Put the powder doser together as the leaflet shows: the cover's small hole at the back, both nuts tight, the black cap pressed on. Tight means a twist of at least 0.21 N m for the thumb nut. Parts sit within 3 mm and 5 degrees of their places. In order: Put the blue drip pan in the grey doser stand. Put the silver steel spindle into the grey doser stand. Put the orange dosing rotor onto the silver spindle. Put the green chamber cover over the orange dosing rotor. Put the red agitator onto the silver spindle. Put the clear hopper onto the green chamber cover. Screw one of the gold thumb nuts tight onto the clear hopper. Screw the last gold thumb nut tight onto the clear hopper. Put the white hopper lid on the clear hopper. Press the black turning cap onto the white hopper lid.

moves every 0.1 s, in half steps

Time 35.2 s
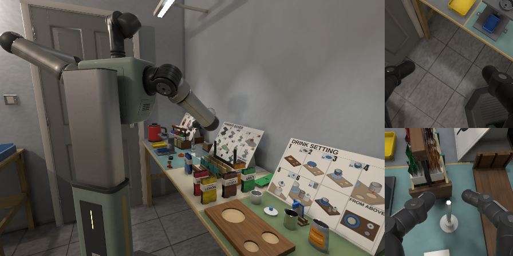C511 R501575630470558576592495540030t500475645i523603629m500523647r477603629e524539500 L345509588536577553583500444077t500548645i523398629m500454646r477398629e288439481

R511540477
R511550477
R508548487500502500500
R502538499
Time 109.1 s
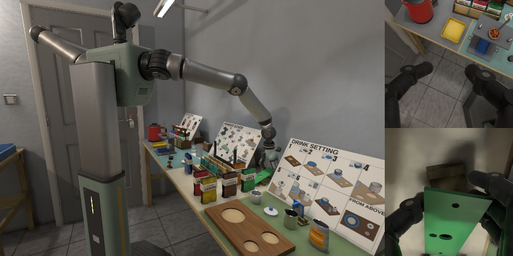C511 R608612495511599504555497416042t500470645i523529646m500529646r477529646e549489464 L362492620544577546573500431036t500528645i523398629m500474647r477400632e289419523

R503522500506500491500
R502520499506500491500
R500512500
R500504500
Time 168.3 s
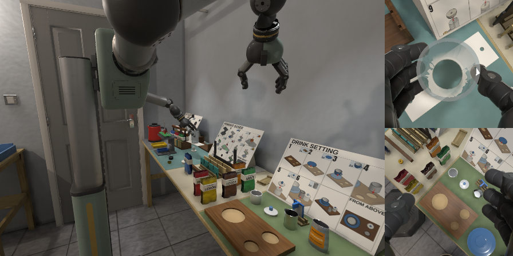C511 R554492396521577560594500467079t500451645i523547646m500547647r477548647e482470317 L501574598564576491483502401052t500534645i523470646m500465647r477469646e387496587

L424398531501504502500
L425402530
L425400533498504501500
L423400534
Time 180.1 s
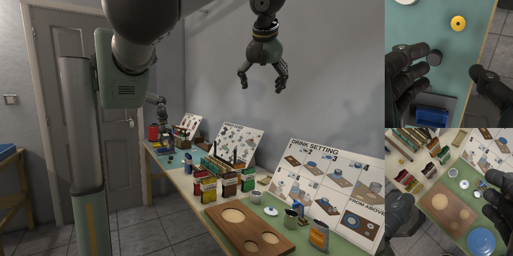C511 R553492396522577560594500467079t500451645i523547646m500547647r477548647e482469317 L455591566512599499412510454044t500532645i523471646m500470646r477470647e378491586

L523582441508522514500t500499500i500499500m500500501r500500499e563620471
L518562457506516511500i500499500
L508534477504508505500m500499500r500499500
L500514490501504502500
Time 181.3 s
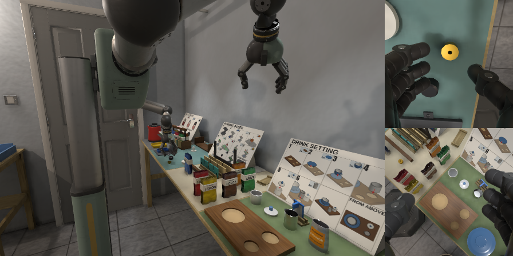C511 R554492396521577560594500467079t500451645i523547646m500547647r477548647e482470317 L458603558505600502407506464043t500531645i523471646m500471646r477471647e388510581

hold
L498512501
L497526502500502500500
L495538504500504500500
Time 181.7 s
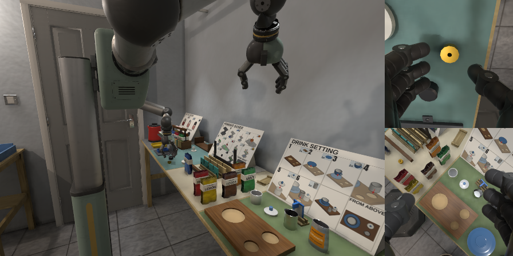C511 R554492396521577560594500467079t500451645i523547646m500547647r477548647e482470317 L458607559505600502407505465043t500531645i523471646m500471646r477471647e388511580

L495544504500504500500
L497540502502504499500
L497534502
L497528500
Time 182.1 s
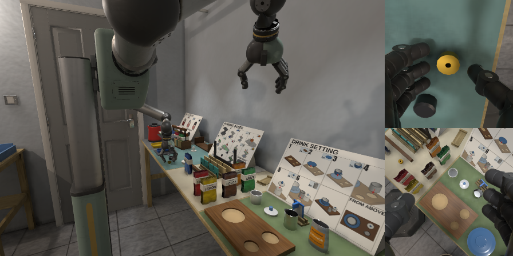C511 R554492396521577560594500467079t500451645i523547646m500547647r477548647e482470317 L458615559505600502406506467043t500531645i523471646m500471646r477471647e388515578

L497524500500500500500
L497514500
hold
hold
L498504501t500501501
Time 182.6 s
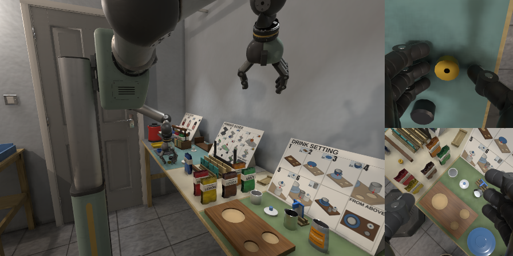C511 R554492396522577560594500467079t500451645i523547646m500547647r477548647e482470317 L458617559505600502406505467042t500531644i523471646m500471646r477471647e388516577

Lt500500501i500501500m500501500r500502500
Lt500496500i500505500m500505500r500505500
Lt500492500i500508500m500508500r500508500
Lt500489500i500510500m500511500r500510500
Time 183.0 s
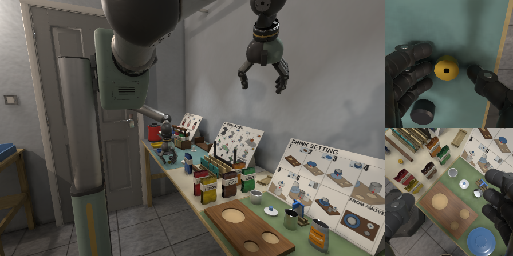C511 R554492396522577560594500467079t500451645i523547646m500547647r477548647e482470317 L457617559504600502406505467037t500530645i523475646m500475646r477475647e388516577

Lt500489500i500509500m500506500r500505500
Lt500489500i500504500m500505500r500505500
Lt500494500i500504500m500504500r500504500
Lt500494500
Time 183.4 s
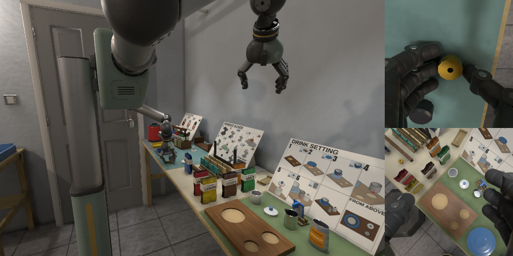C511 R554492396522577560594500467079t500451645i523547646m500547647r477548647e482470318 L457617559504600502406504467026t500524646i523482646m500481647r477482647e388516577

Lt500494499m500500499
Lt500487496i500504499m500505498r500504499
Lt500477490i500509496m500511496r500509496
Lt500472487i500511495m500514495r500512495
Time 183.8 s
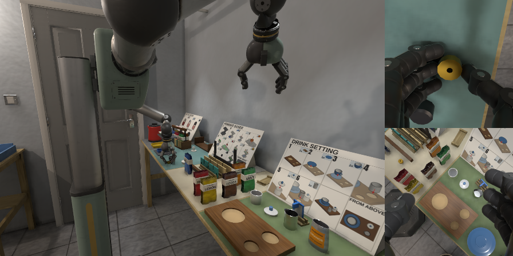C511 R554492396521577560594500467079t500451645i523547646m500547647r477548647e482470318 L457618559504600502406504467022t500520644i523487645m500480647r477487645e388516577

Lt500478490m500516494r500508496
Lt500483493i500504499m500517495r500504499
Lt500486495i500501501m500520495
L500498500t500488495i500499501m500520494r500499501
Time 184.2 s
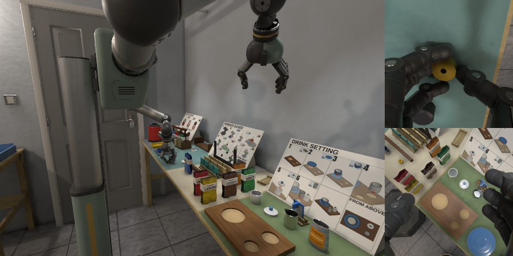C511 R554492396522577560594500467079t500451645i523547646m500547647r477548647e482470318 L458618559505600502406505467021t500515642i523494643m500476647r477495642e388516577

L500484500t500490496i500498501m500518495r500498501
L500464500t500492497i500498501m500517495r500497501
L498436501t500494498i500498501m500516495r500497501
L498420501t500495499i500497501r500497501
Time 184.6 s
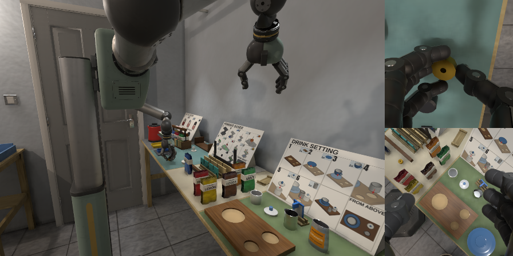C511 R554492396521577560594500467079t500451645i523547646m500547647r477548647e482470318 L458610559505600502406506467022t500515643i523492644m500476648r477493643e388513579

L497444500i500498501m500519495r500499501
Lt500495499r500499501
Lm500515496
Lt500495498m500513496r500499501
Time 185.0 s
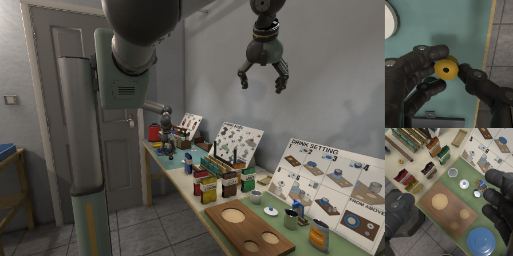C511 R554492396522577560594500467079t500451645i523547646m500547647r477548647e482470317 L458603559505600502406506467022t500518645i523491644m500479648r477491644e387510581

L498496504t500497499i500497501m500511497r500498501
L495480514499502498500t500498499m500510497r500497501
L491460529500504497500i500497501
L488440548500508497500t500497499i500498501m500509497
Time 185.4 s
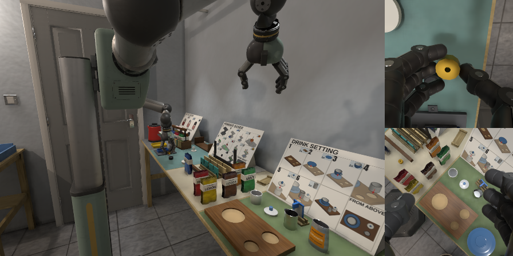C511 R554492396521577560594500467079t500451645i523547646m500547647r477548647e482470317 L457600562506600502406506467023t500520645i523489645m500479648r477489645e386506583

L486424565500510497500t500496499i500499500m500511496
L485418573499512496500t500493498i500501500m500512496r500501500
L484418576499512496500
L483420577500512497500t500492497
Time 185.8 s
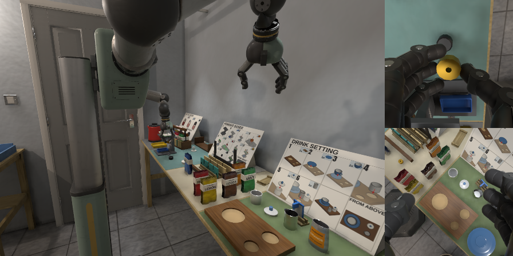C511 R554492396521577560594500467079t500451645i523547646m500547647r477548647e482470317 L454582578509600502403509476022t500521645i523488646m500481647r477489645e379488588

L484420579500512497500
L484424579499512496500t500492498
L483428582501512494500t500493498
L483438587501512494500
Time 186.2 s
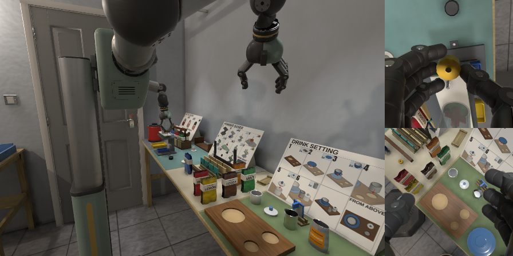C511 R554492396522577560594500467079t500451645i523547646m500547647r477548647e482470317 L451565595512599501402512485022t500520645i523489645m500480647r477489645e374470588

L481452589502512496500m500510497
L483486565500508497500t500494498
L488512534
L494516512m500511497
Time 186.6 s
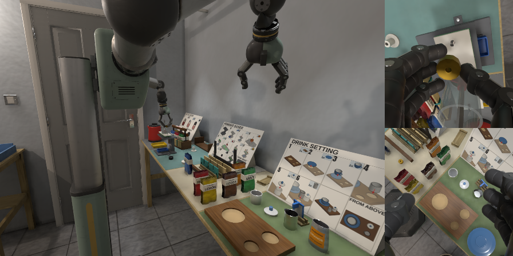C511 R554492396522577560594500467079t500451645i523547646m500547647r477548647e482470317 L448561609514599500401514491022t500520645i523489645m500480647r477489645e372464588

hold
hold
Li500499500m500510497
L496498498
